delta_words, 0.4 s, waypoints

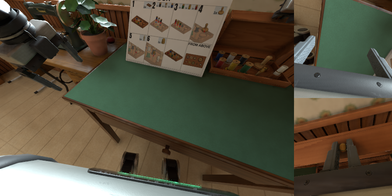R 515 99 484, 32 44 84, 94 0 -35, 16. L -256 197 261, 8 97 25, 30 -26 92, 108. Base. Head 8 52. Camera 1099, 0 79 62, 100 0 0

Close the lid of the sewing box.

R left 10 down 10 near 31 tipaway 1 close 3 L away 1 tipaway 0 B499500500 E499500
